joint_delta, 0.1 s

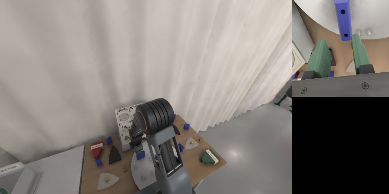R joints -7 25 130 -1 25 96, 400 38 951, 1 -1 -100, -100 -3 -1, 34. Torso joints 594. Base. Camera 21 131 1644, 78 -33 -54, -39 -92 0

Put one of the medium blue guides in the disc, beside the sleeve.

R438536436505531509503 B500500500
